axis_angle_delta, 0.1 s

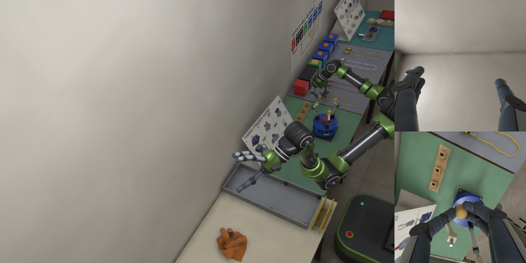R 568 -277 1041, -3 -2 -100, -88 -47 3, 12, tips 0 -15 145, 12 13 146, -12 14 146. L 451 813 1666, 54 83 12, -4 17 -98, 126, tips 0 75 145, 12 -74 147, -12 -74 146. Base. Camera 43 1325 2592, 50 -47 -72, -81 -56 -20

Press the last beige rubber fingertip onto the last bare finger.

right position: -0.4 4.9 4.8; rotation: 0.02 0.20 0.98 5.1; gripper: 0.0; thumb: 0.0 0.8 -0.3; index: 0.0 -0.7 -0.2; middle: 0.0 -0.7 -0.2
left position: 0.0 0.0 0.0; index: 0.0 0.0 0.0; middle: 0.0 -0.1 0.0
base: 0.0 0.0 0.0
